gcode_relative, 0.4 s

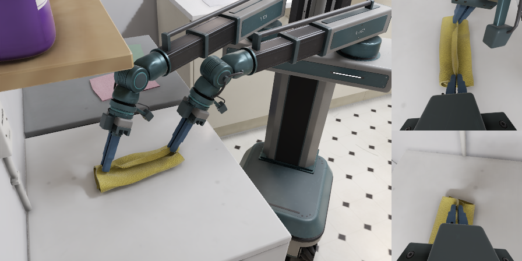R 816 -378 41, 53 -11 -84, -51 -83 -22, 4. L 675 -253 40, 40 -35 -84, -59 -80 5, 3. Camera 1352 100 675, -73 -31 -61, -39 92 0

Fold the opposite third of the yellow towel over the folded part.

T1 G91 G1 X-0.1 Y-0.1 Z0.0 A0.0 B0.0 C0.0 S23.0
T2 G91 G1 X0.0 Y-0.1 Z0.0 A0.0 B0.0 C0.0 S22.3
